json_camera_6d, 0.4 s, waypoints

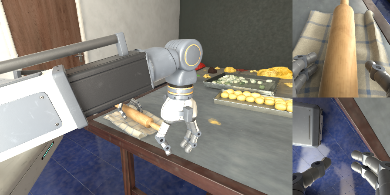R 85 136 416, 3 94 34, 94 -14 31, 35, tips 0 -27 145, 12 26 146, -12 26 147. L -76 92 858, 49 83 -27, -75 25 -61, 86, tips 0 52 145, 12 -51 146, -12 -51 147. Camera 404, -3 -94 -34
{"right": {"position": [0.085, 0.136, 0.416], "rotation": [-0.336, -0.309, 0.890, 0.942, -0.138, 0.307], "gripper": 0.035, "thumb": [0.000, -0.027, 0.145], "index": [0.012, 0.026, 0.146], "middle": [-0.012, 0.026, 0.147]}, "left": {"position": [-0.076, 0.092, 0.858], "rotation": [0.441, -0.505, -0.742, -0.750, 0.246, -0.614], "gripper": 0.086, "thumb": [0.000, 0.052, 0.145], "index": [0.012, -0.051, 0.146], "middle": [-0.012, -0.051, 0.147]}}

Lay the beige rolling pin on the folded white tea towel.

{"right": {"position": [0.085, 0.136, 0.416], "rotation": [-0.346, -0.312, 0.885, 0.938, -0.145, 0.315], "gripper": 0.035, "thumb": [0.000, -0.027, 0.145], "index": [0.012, 0.026, 0.146], "middle": [-0.012, 0.026, 0.147]}, "left": {"position": [-0.077, 0.059, 0.846], "rotation": [0.441, -0.506, -0.742, -0.750, 0.246, -0.614], "gripper": 0.086, "thumb": [0.000, 0.052, 0.145], "index": [0.012, -0.051, 0.147], "middle": [-0.012, -0.051, 0.147]}}
